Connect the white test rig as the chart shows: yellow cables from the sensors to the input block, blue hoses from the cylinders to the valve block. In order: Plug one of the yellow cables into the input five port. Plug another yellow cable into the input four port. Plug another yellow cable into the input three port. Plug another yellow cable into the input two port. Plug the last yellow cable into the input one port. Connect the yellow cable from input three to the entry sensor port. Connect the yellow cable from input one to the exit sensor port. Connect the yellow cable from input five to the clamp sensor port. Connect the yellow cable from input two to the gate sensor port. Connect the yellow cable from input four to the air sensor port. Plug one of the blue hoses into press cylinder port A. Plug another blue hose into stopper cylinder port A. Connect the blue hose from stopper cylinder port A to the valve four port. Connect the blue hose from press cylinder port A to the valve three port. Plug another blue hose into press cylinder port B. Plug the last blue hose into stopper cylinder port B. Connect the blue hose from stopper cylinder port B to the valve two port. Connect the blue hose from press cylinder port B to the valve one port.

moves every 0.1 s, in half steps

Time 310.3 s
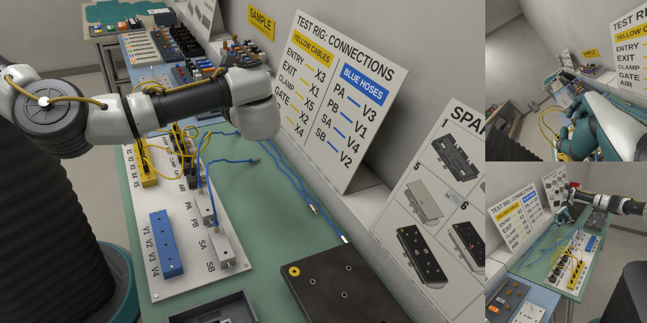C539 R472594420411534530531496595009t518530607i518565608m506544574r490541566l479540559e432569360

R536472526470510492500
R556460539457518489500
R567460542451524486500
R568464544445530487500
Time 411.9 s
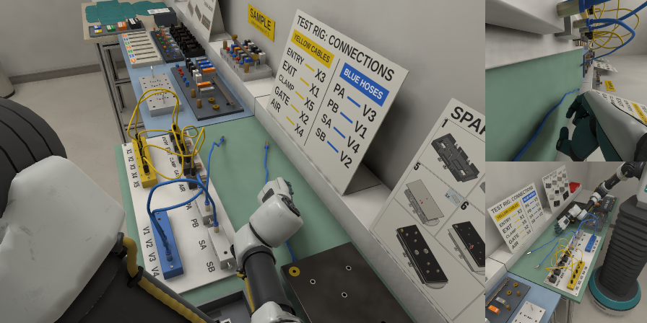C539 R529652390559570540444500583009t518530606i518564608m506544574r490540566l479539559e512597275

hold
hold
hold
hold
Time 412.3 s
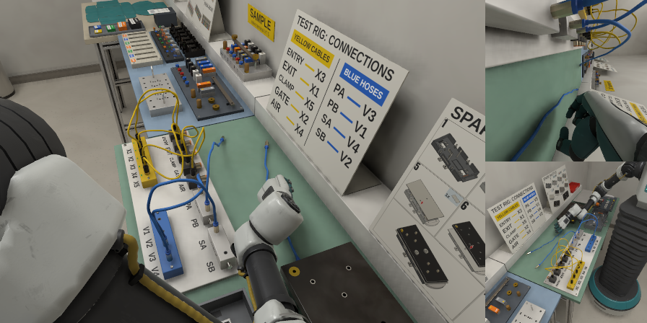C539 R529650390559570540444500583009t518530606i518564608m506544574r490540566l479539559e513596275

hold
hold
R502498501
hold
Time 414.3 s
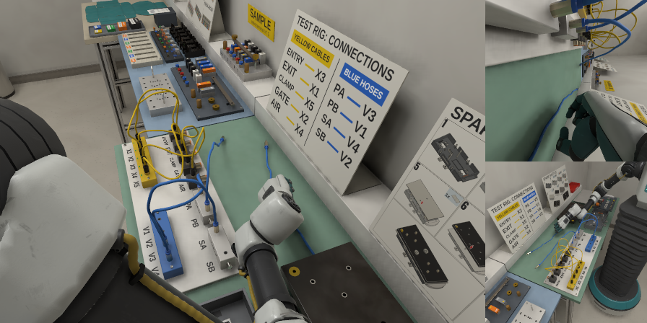C539 R529650391560570540444500583009t518530606i518564608m506544574r490540566l479539559e513596275

hold
hold
hold
R500498494496512507500
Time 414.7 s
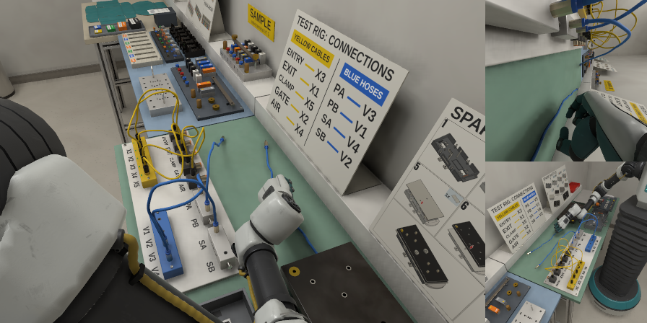C539 R529650390560570540445500583009t518530606i518564608m506544574r490540566l479539559e513596275

R502496489494526516500
R503494484493540523500
R503494481493548529500
R503496479493554529500
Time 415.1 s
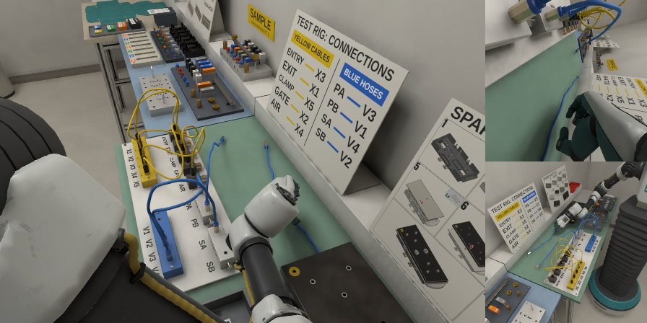C539 R530650386555581521469496595009t518530606i518564608m506544574r490540566l479539559e514596276

R504494477495556530500
R507496477496558529500
R510496477496560526500
R513498476497562521500
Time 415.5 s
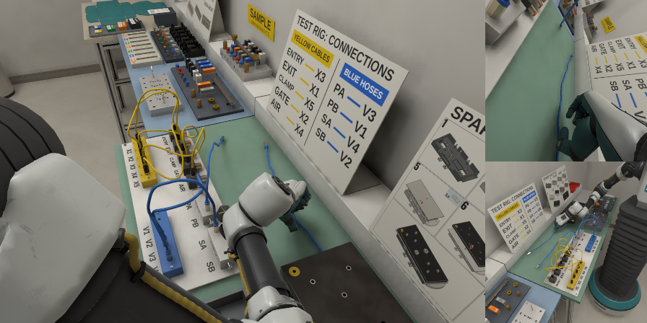C539 R531651381542591499509497600009t518530606i518564608m506544574r490540566l479539559e514596277

R514498475498564517500
R508496475499564513500
R500498476499562510500
R497498479500556506500
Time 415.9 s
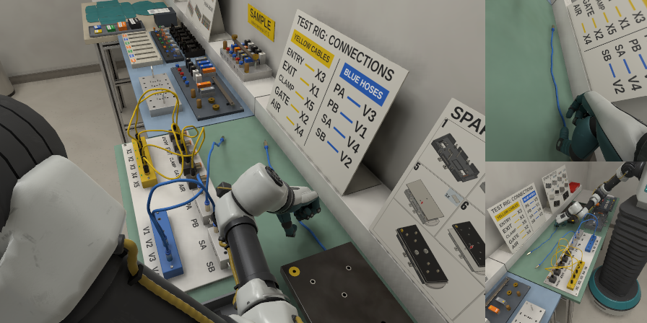C539 R532651375530594483549500587009t518530606i518564608m506544574r490540566l479539559e510600281

R497498479500550503500
R500498482498542499500
R499496486498534499500
R498498490498524499500
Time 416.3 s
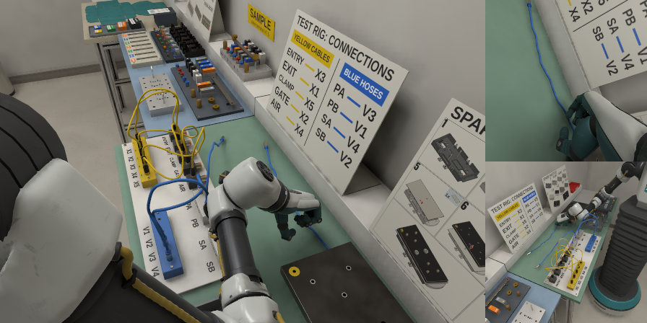C539 R532651371524594476571500571009t518530606i518564608m506544574r490540566l479539559e504605284

R498496493498516499500
R497496497498510499500
hold
R499498502
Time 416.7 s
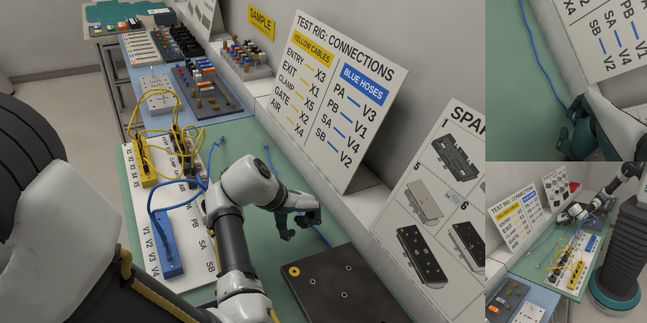C539 R532651371523594474575500566009t518530606i518564608m506544574r490540566l479539559e502607286

hold
hold
hold
hold
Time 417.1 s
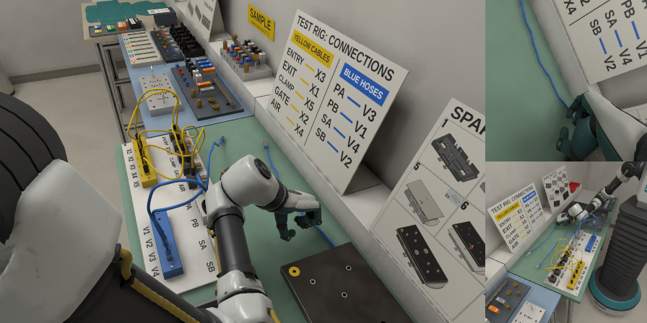C539 R532651371523594474575500566009t518530606i518564608m506544574r490540566l479539559e502607286

R515500510500502500500
R531504522500504500500
R543508530500504500500
R542510531500504500500
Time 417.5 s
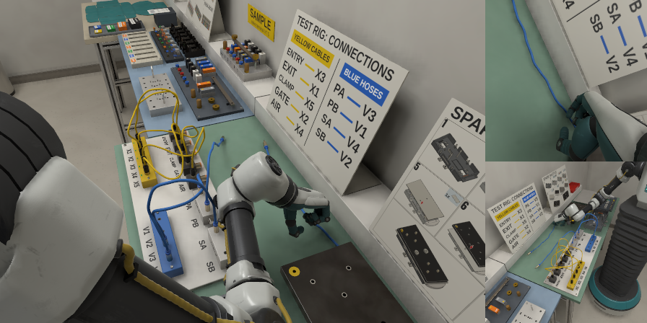C539 R538652375522594473576500564009t518530606i518564608m506544574r490540566l479539559e503606290

R536508526500506500500
R530508521
R522516514
R516524512
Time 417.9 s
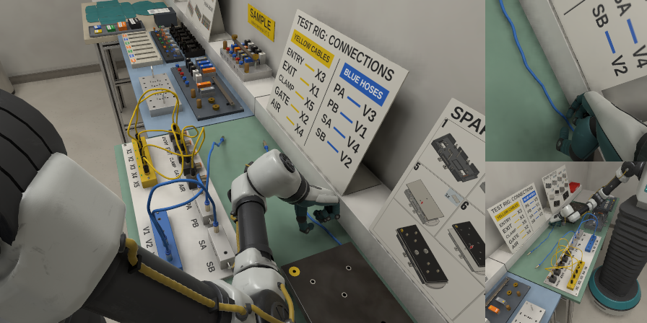C539 R544656378521594473578501563009t518530606i518564608m506544574r490540566l479539559e503606296

R508524507
R502518504501500498500
R498514499
R498510499
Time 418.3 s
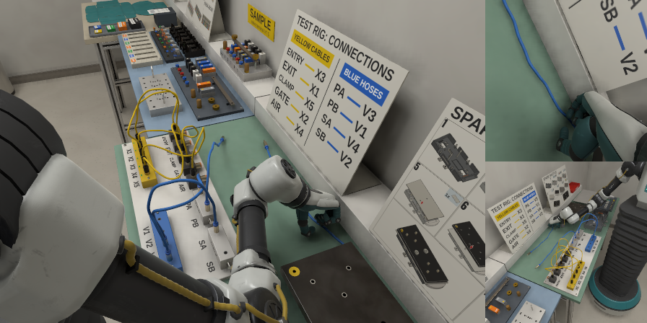C539 R545659379522594473578499563008t518530606i518564607m506544574r490540566l479539559e501607297

hold
hold
hold
R496498499499498502500
R497490500499494502500i500501502
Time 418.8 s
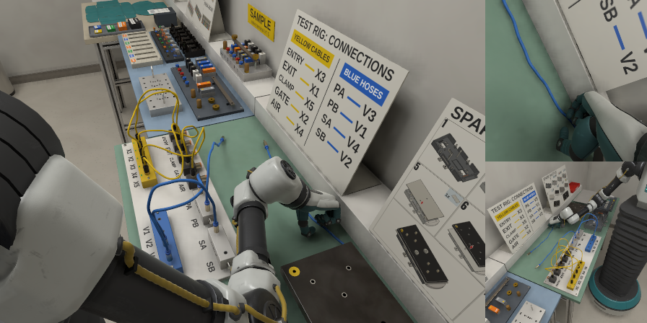C539 R545659379522594474578499563008t518530606i518564607m506544574r490540566l479539559e502607297

R502488507500484500500
R507488514501474498500
R510496519501468498500
R510502516501468498500i500499499
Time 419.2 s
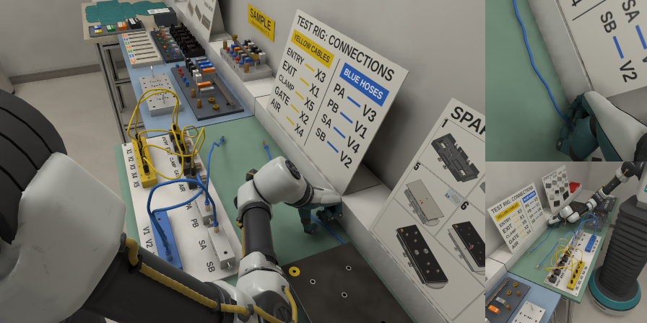C539 R547658382526594478568499573009t518530607i518565609m506544574r490540566l479539559e505605295

R506508511501476498500
R502510504500488500500
R499508502500496500500
hold
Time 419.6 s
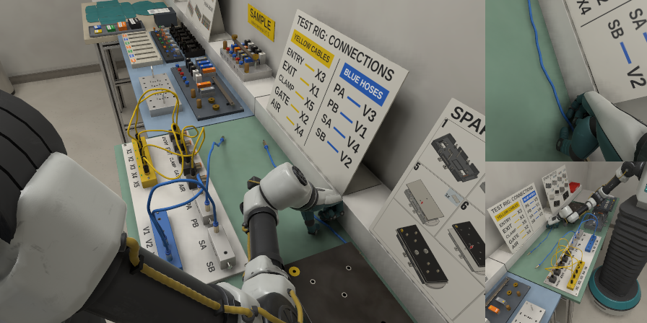C539 R548660383529594481559498581009t517530606i518564607m506544574r490540566l479539559e506604294

hold
hold
hold
R496498499500506500500t500505500i500496500
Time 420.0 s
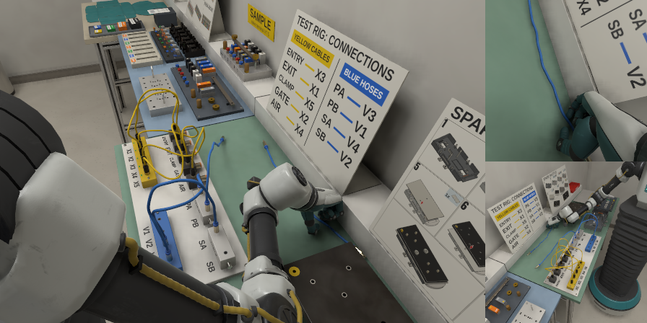C539 R548660383529594481559498581008t517530606i518564607m506544574r490540566l479539559e506604294

R493498499500512500500
R487498499500516500500i500495500
R487498499500518500500i500496500
R489498498500520500500t500501500i500496500
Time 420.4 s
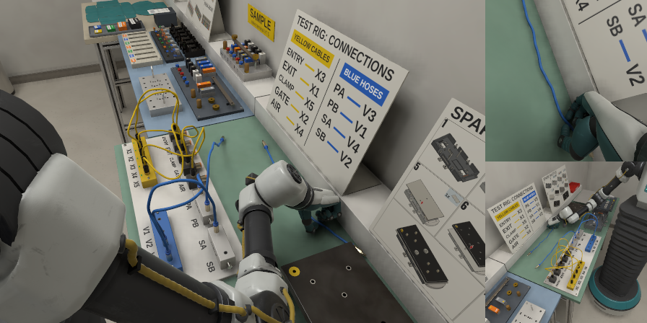C539 R546660383527594479566498575001t517535606i518559607m506544574r490540566l479539559e503606296

R490498499500522500500t500497500i500496500
R490498499500520500500t500496500i500496500
R492498501498516499500i500496500
R494498500498510499500i500496500
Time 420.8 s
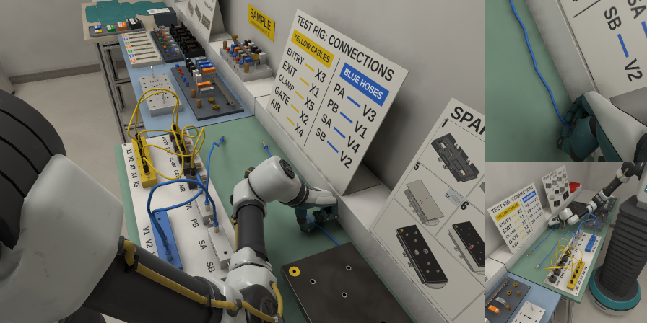C539 R545660383523594475576498565002t517532606i519554607m506544574r490540566l479539559e500608299

R497496500i500496500
R496492502500502500500i500496500
R492486506500504500500i500496500
R484484521500506500500i500500501
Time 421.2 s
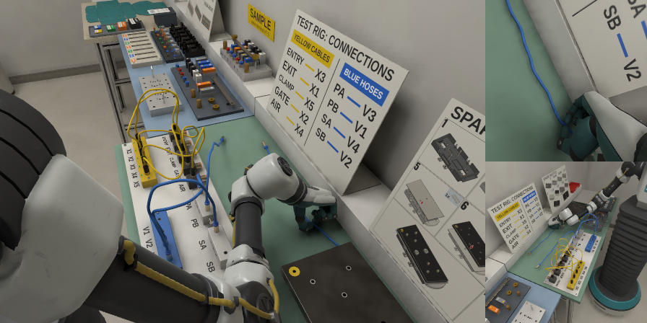C539 R544659383523594474578498563000t517532606i519550608m506544574r490540566l479539559e499608300

R475484534500510500500t501510496i501493495m500500499r500500499l500500499
R467492540500512500500t500504500i500498499m499500500r500500501l500500501
R463496542500514500500t500503501m500500501r500500501
R460500540500514500500t500503501m500500501
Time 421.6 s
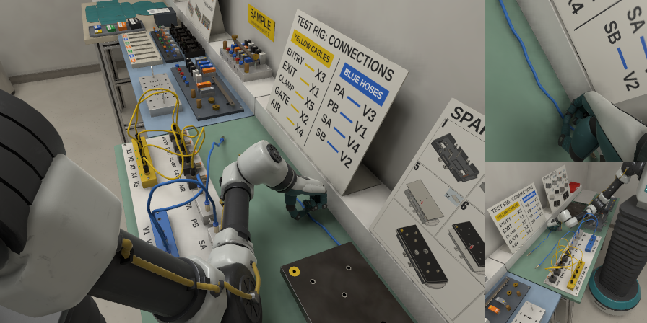C539 R539658390520594473582499557000t517536606i520548607m506543574r490540566l479539560e492610310

R464500535501514498500t500505500
R473502524500512497500t500505500i500502500r500500499l500500499
R485504514500508500500t500505500
R493502505500504500500t501503498i501499498m500500499
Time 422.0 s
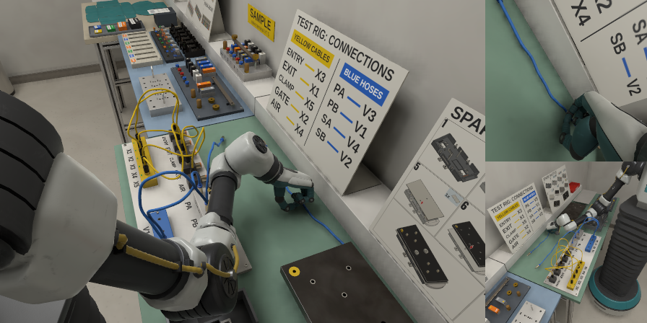C539 R534659396519594471587498550000t517539607i519551608m506544575r490540566l479539560e485610318

R497500500m500500497r500500497l500500498
Rt501501498l501500497
Ri500497499m500500497r500500497
R498496499m500500497r500501498l501501498
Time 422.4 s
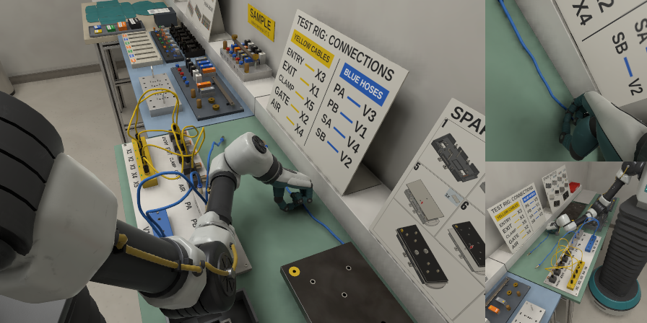C539 R533659396519594471587498550000t517539606i520551607m506544572r490540563l479539557e484610319

Rm500500497r500501498
Ri500498499l500501499
R500496497l500500499
hold
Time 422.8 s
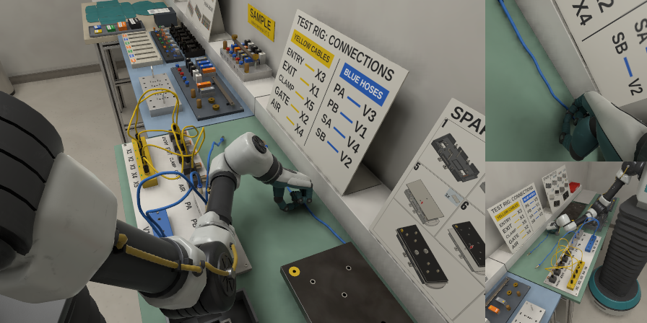C539 R534659396519594471587498550000t517539606i520550607m506544569r490541561l479540555e484610318

hold
Rt500501499i500499499
hold
hold
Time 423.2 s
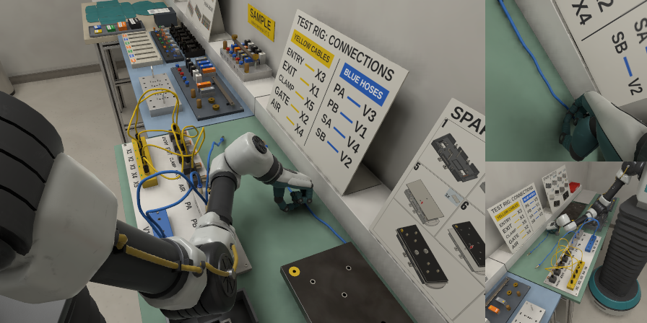C539 R534659395519594471587498550000t517539606i519550607m506544569r490541561l479540555e485610318

hold
R498500499t501500500i500501500
Rt500496500i499507500m500500502r500500502l500500502
R498500499t500492501i498512501m500500505r500501503l500500503
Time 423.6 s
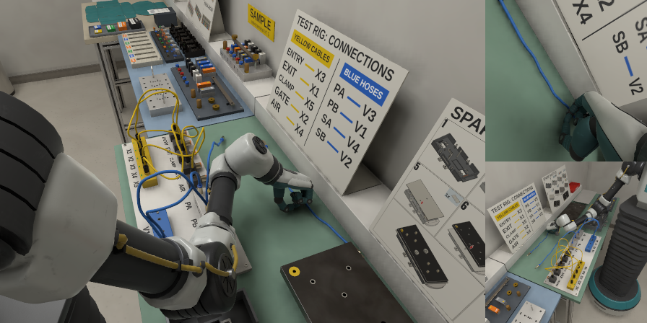C539 R534659395519594471587498550000t518538606i519553607m506544569r490541561l479540555e485610318

R497498497t500492501i498512501m500500505r500501503
R500498494m500500502r500500502l500500502
R506498484t500498500m500500501
R512496474r500499501
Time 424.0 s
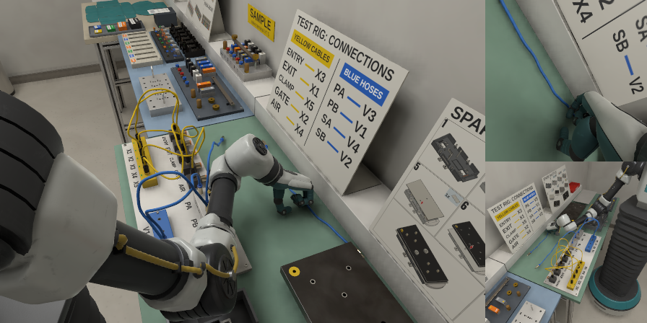C539 R534660395519594471587498550009t517530607i518564608m506544573r490541565l478540559e485611317

R519496463r500499501l500499501
R521496457
R524496457
R519498460
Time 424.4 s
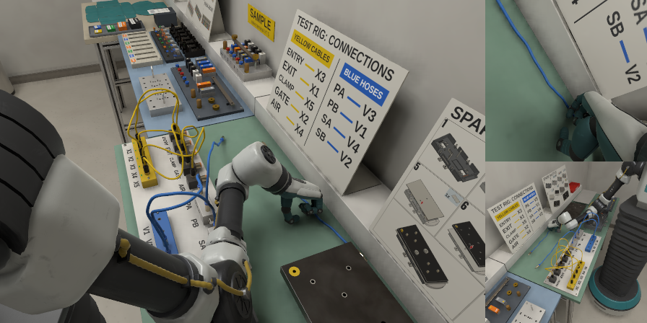C539 R538660387519594471587498550009t517530606i517564608m506543574r490540566l478539559e491611309

R512498474i500499500
R506498484
hold
hold
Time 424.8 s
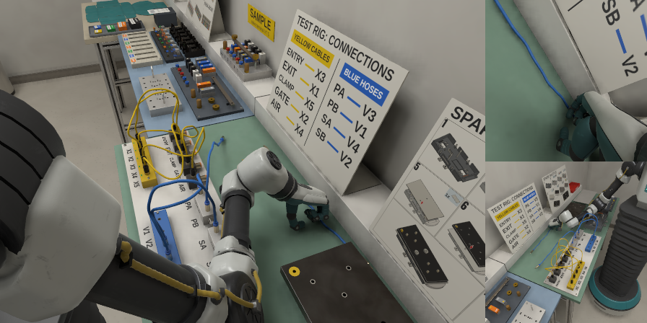C539 R540660383519594471587498550009t517530606i518564608m506543574r490540566l478539560e493610305

hold
hold
Ri500500499
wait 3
R497492500
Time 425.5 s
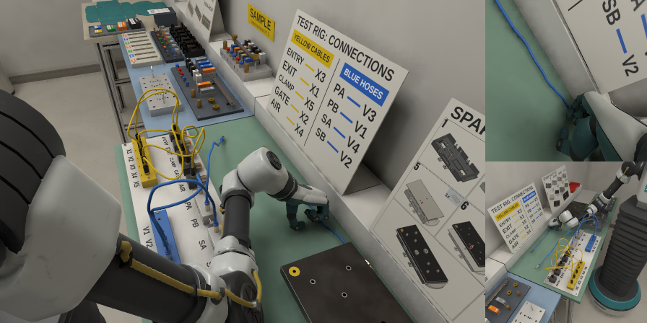C539 R540660383519594471587498550009t517530606i518564607m506543574r490540566l478539560e493610306

R497486500498498499500
R503482500495490496500i500500501
R506484500491480492500
R508488499488474492500
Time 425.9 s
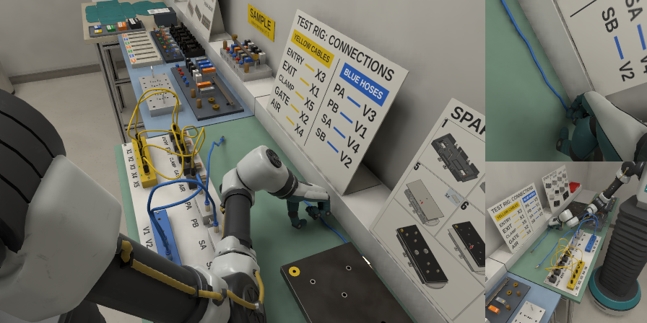C539 R541657383524592469582498557009t517530606i518564608m506543574r490540566l478539560e494610305

R506490500487472491500
R507488501488472489500
R507490501488472489500
R510492501491474489500
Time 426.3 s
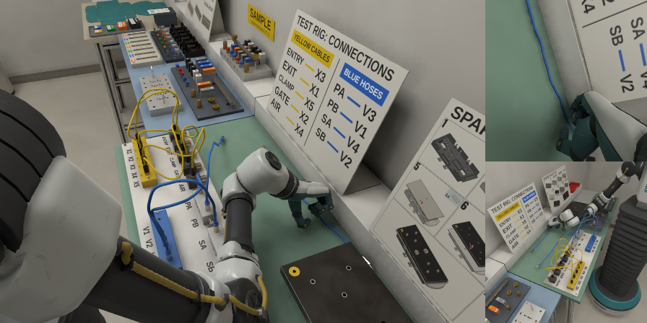C539 R544656383536588467570498571009t517530606i518564608m506543574r490540566l478539560e495610303

R511496499492476491500
R513498501494476489500
R513498501494476489500
R513498501492476488500
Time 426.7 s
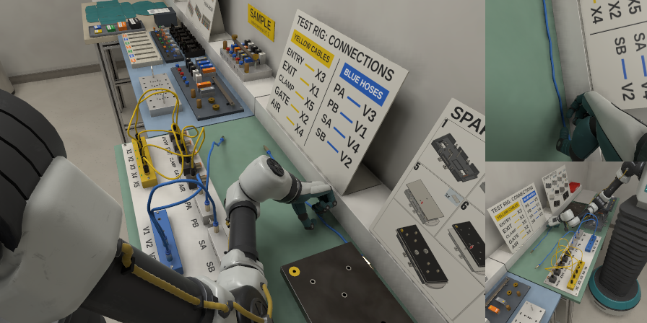C539 R547656384547583470557497582009t517530606i518564608m506543574r490540566l478539560e497609299

R513498501492476491500
R511498499492476491500
R511498499494476489500
hold
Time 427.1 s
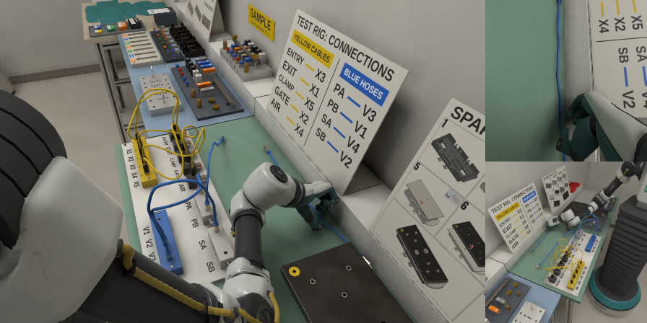C539 R550656384557578474543498590009t517530606i518564608m506543574r490540566l478539560e499609296

R503498500
hold
R499498502500500500500
hold
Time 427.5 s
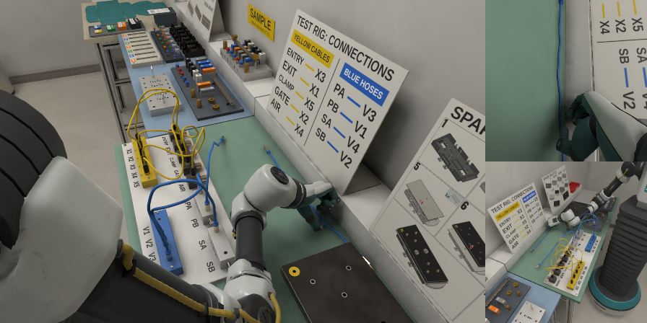C539 R550656384558578474543498590009t517530606i518564608m506543574r490540566l478539560e499608296

hold
hold
R500504500498498496500
R502512501497496495500
R502514501497496495500
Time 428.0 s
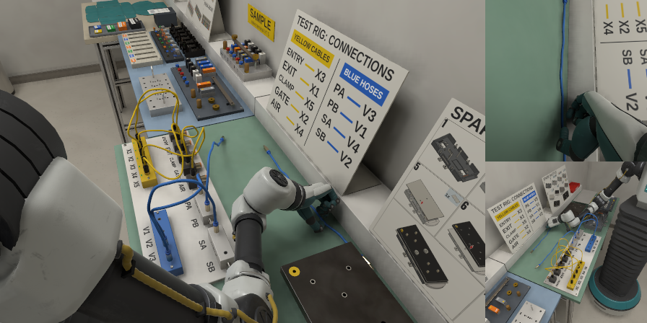C539 R551658384560576474541498591009t517530606i518564608m506543574r490540566l478539560e498609296

R500512500
hold
R498500499500502500500
R494498500503510505500
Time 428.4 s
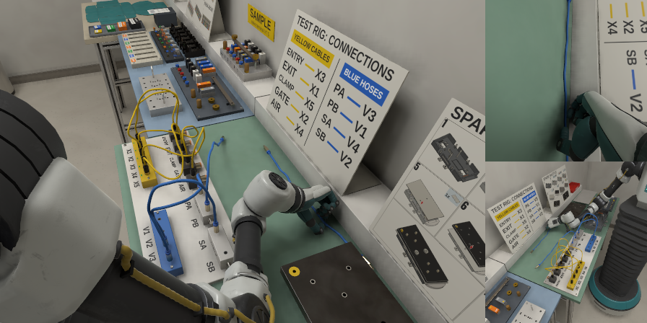C539 R551659384560576474542498591009t517530606i518564608m506543574r490540566l478539560e497609297

R489498501506520511500
R483498501510526516500
R482498500511528518500
R484498500513530519500
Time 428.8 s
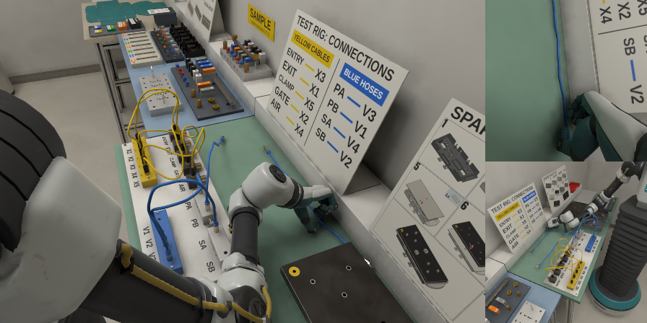C539 R548659384547583470557498582009t517530606i518564608m506543574r490540566l478539560e496610300

R484498500511530518500t501500500i500500499
R490498499506520511500
hold
hold
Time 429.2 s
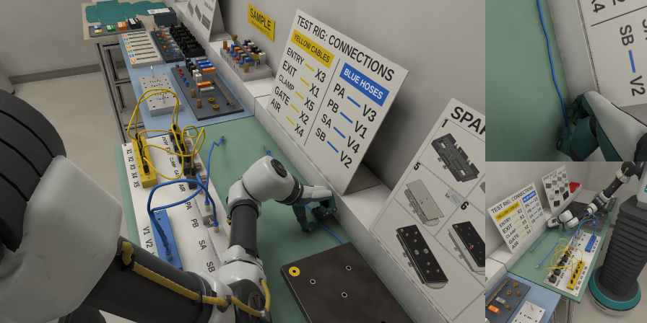C539 R546659384537587469566499575008t517530606i518564607m506543574r490540566l478539560e496609302

hold
hold
Rt500505501i500496501
Rt500505500
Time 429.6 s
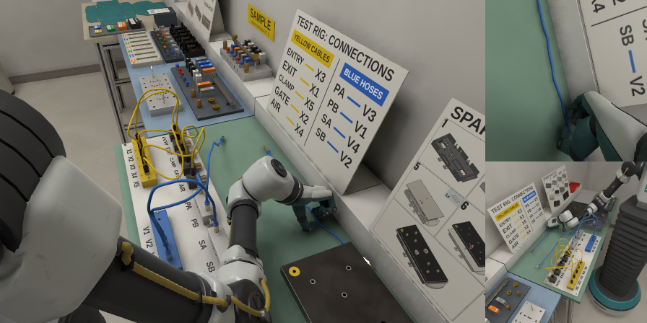C539 R546659384537587469566499575005t517532607i518562608m506543574r490540566l478539560e496609302

Ri500495500
Ri501495500
Rt500501500i501495500
Rt500501500i501495500
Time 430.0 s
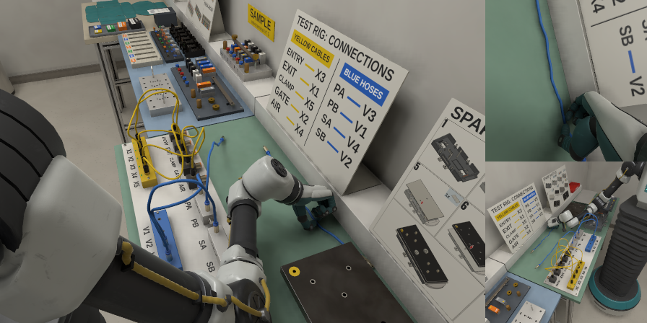C539 R546659384538587469566499575000t517536606i519557608m506543574r490540566l478539560e496609302

Rt500502500i500495500
Rt500503500i500495500
Rt500503500i500496500
Rt500503500i500495500
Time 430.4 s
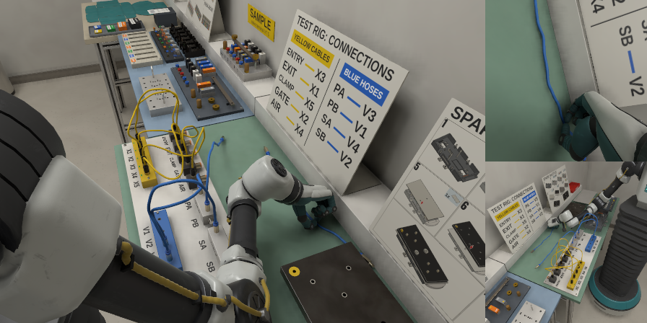C539 R546659384538587469566499575000t517537607i519553608m506543574r490540566l478539560e496609302

Rt501505500i501495499
hold
R498500499t501505497i501495497
Rt502514491i503487491m500500498r500500498l501500498
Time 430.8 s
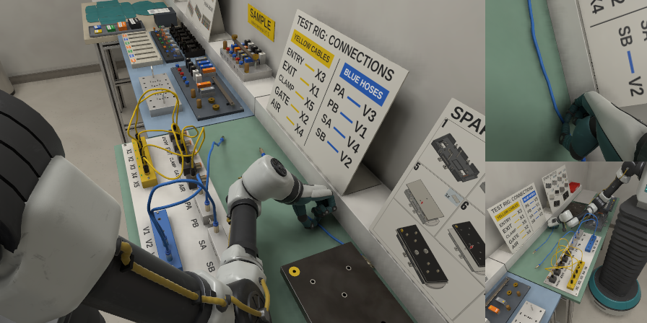C539 R546659384538587469566499575000t517538607i519552609m506543574r490540566l478539559e496609302

Rt504522484i505480484m500500497r500500497
Rt504524482i505479482m500500497l501501497
Rm500500497r500500497
Rm500500497r500500497l501500498
Rm500500497l500500498
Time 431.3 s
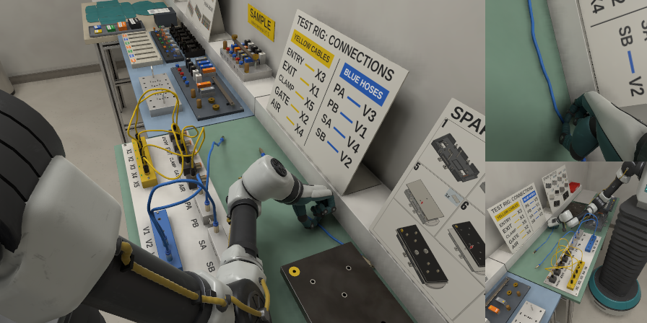C539 R546659384538587469566499575000t517538607i519552608m507544569r490540561l479540556e496609302

Rm500500497r500500497l500500498
Rm500500497l500500498
Rm500500497r500501497l500501498
R497500503502502501500m500500497l500501498
R495500509505506504500m500501498
R489500519509508508500m500501498r499501499l500501499
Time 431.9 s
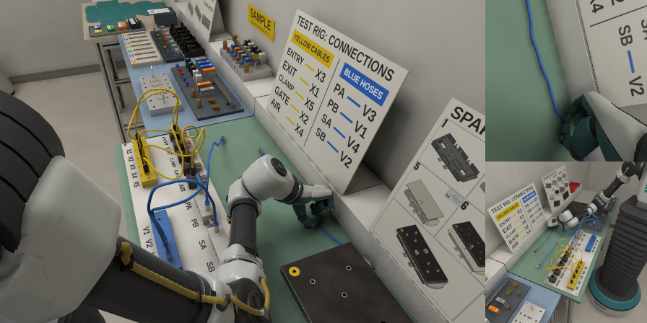C539 R546659384536588469567498574000t517538607i519552608m507544564r491541557l479541552e496609303

R481502531511506512500l500501499
R473502543514502515500r499501499
R470502553517496517500r500501499
R468502555517492520500
